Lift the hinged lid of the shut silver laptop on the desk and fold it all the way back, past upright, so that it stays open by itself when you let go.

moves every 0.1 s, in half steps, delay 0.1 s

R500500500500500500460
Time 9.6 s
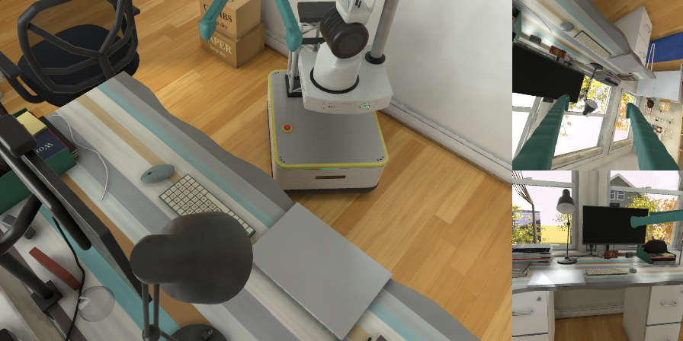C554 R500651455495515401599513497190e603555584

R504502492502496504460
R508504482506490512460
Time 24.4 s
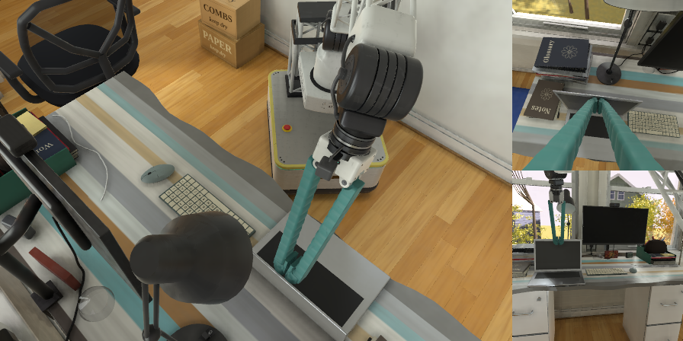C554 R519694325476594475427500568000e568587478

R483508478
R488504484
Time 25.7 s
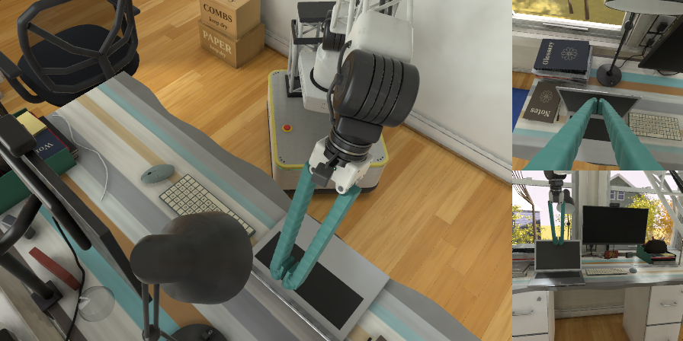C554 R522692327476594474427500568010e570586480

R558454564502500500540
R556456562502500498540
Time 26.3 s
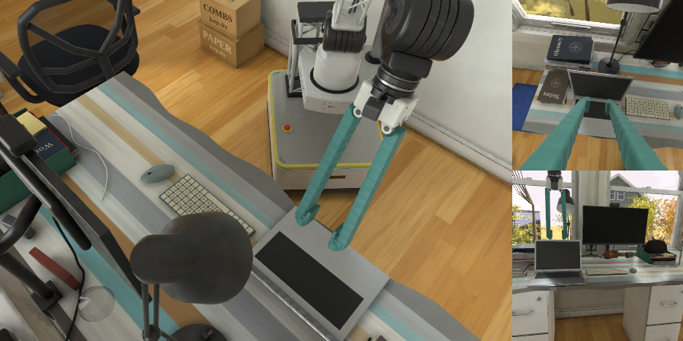C554 R540679346476593473427500568063e579572502

R558464564502500498540
R552466559502500498540
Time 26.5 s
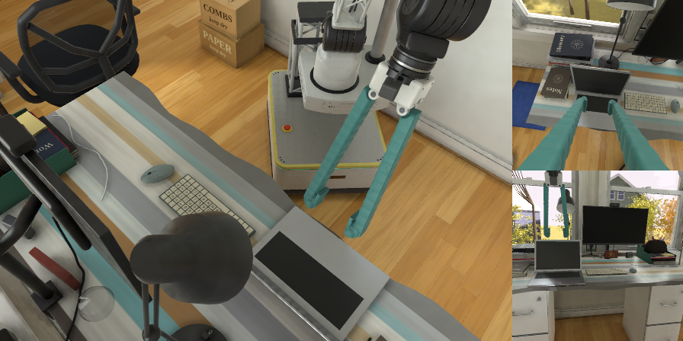C554 R546675353476593473427500568081e582569509

R533480537502500498540
R512496512504500498540
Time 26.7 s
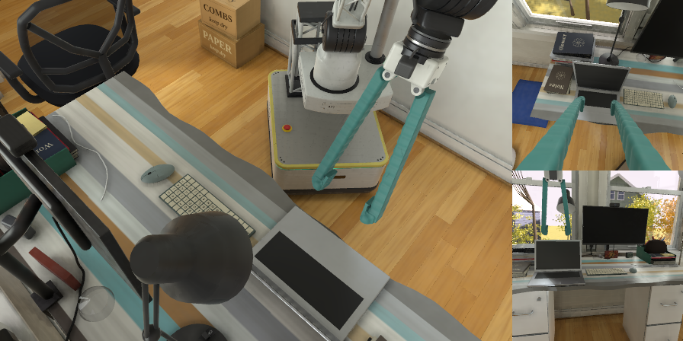C554 R550672358475593473427500568099e584567514

R500500500504500498540
R500500500502500498540
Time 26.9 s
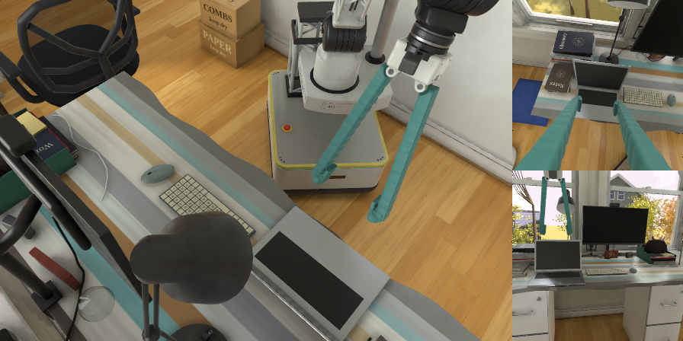C554 R550672358476594474427500568117e584567513

R500500500500500498540
R500500500500500500540
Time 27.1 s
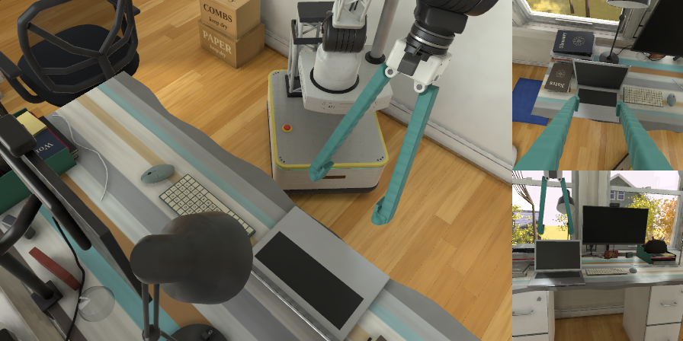C554 R550672358476594474427500568135e583567513

R500500500502500500540
R500500500500500500540
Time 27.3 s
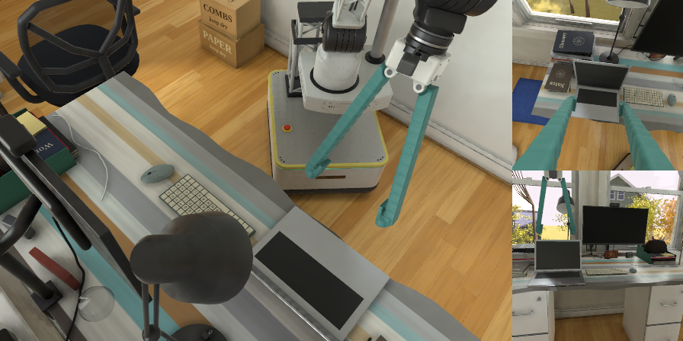C554 R551672358476594475427500568153e583567513

R498500500500500500537
R500498502
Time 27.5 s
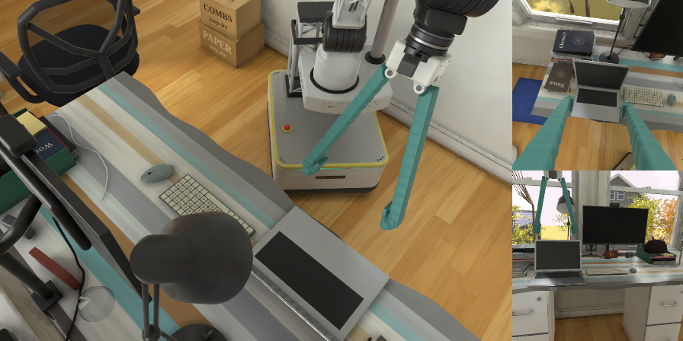C554 R550672358476594474427500568171e583567513

hold
hold
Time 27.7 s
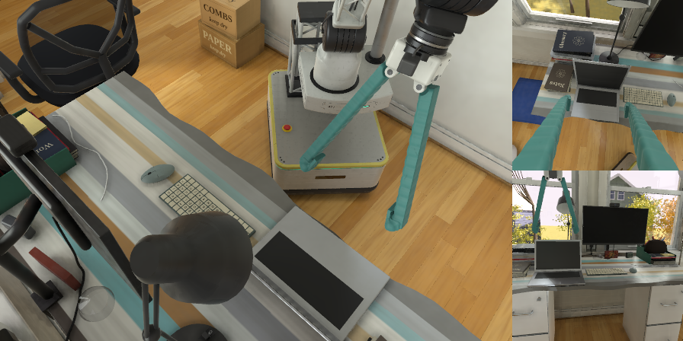C554 R550672358476594475427500568189e583567513

hold
hold
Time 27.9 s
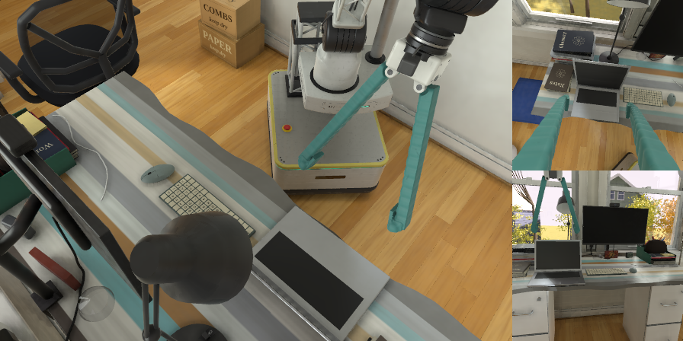C554 R550672358476594475427500568190e583567513

hold
hold
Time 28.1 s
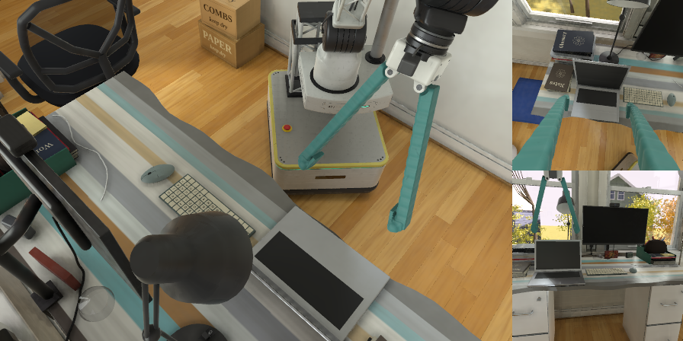C554 R550672358476594475427500568190e583567513

hold
hold
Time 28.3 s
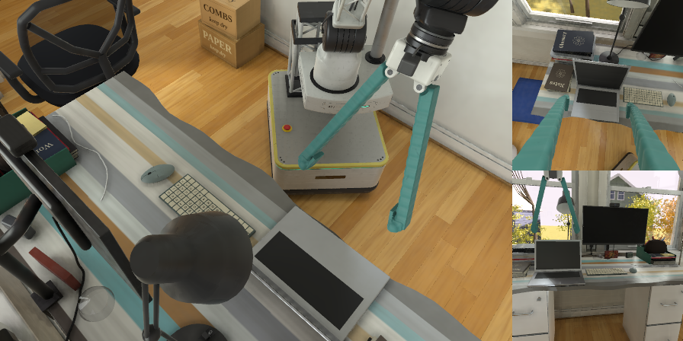C554 R550672358476594475427500568190e583567513

hold
hold
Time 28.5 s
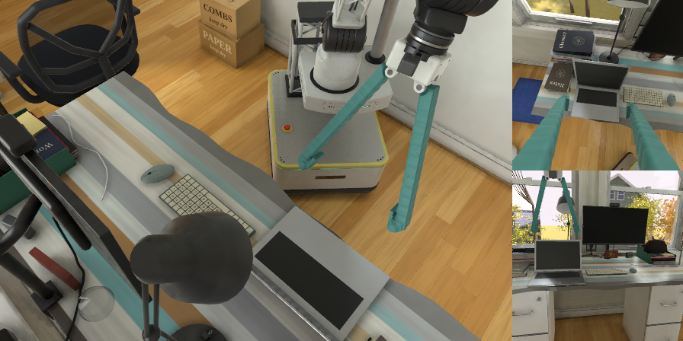C554 R550672358476594475427500568190e583567513

done
